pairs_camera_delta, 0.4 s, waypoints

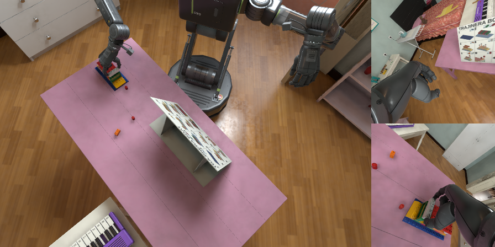R -376 -274 1294, -3 36 93, -76 60 -26, 38, tips 16 11 124, 15 83 125, 6 45 62, -10 43 56, -22 42 51. L 409 -175 956, -3 36 93, 8 -93 37, 26, tips 15 -26 124, 21 -67 126, 4 -67 125, -12 -68 122, -28 -70 109. Base. Camera 1223, 3 -37 -93

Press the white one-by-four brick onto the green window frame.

R: position x=-1 y=+3 z=+9 rotation rx=+0.0 ry=-0.2 rz=-0.4 grip=-15 thumb thumb_x=+1 thumb_y=+27 thumb_z=-4 index index_x=+2 index_y=-28 index_z=-5 middle middle_x=+0 middle_y=-1 middle_z=+1 ring ring_x=+0 ring_y=+0 ring_z=+0 little little_x=+1 little_y=-1 little_z=+1 | L: position x=+0 y=+0 z=+0 thumb thumb_x=+0 thumb_y=+0 thumb_z=+0 index index_x=+0 index_y=+0 index_z=+0 middle middle_x=+0 middle_y=+0 middle_z=+0 ring ring_x=+0 ring_y=-1 ring_z=+0 little little_x=+0 little_y=+0 little_z=+0 | base forward=+0 left=+0 turn_left=+0.0
